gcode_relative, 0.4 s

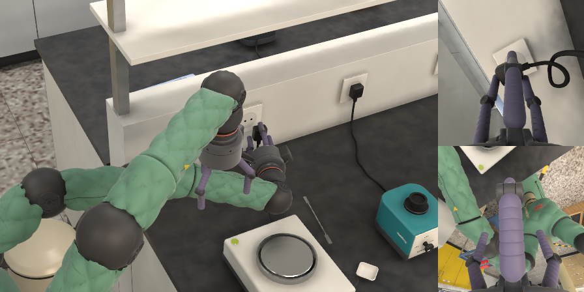R 495 10 337, 0 0 -100, 0 -100 0, 102. L 794 328 134, 36 93 -5, -2 -5 -100, 45. Camera -19 -892 1351, 37 66 -65, 89 -46 4

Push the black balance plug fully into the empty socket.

T1 G91 G1 X-0.3 Y-0.3 Z0.2 A0.0 B0.0 C0.0 S102.0
T2 G91 G1 X0.4 Y0.0 Z-0.4 A0.2 B-0.2 C-0.1 S34.2
